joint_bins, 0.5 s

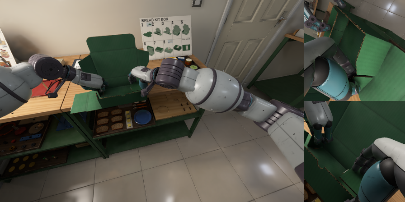R joints 81 46 -54 128 31 -67 45, 700 -55 931, 32 15 -94, 84 41 35, 73, tips 22 12 153, 30 103 154, 6 107 154. L joints 101 54 -72 106 86 -50 -58, 776 155 895, 52 2 -85, 7 100 6, 0, tips 21 -49 152, 28 -66 153, 6 -67 153. Torso joints 370. Base. Camera 231 -19 1320, 67 -16 -73, -23 -97 0

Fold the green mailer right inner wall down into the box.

139 122 123 121 147 109 119 157 128 127 128 128 129 129 128 126 128 128 128 128 128 128 128 128 0 128 128 128 128 128 128 128 128 128 128 128 128 128
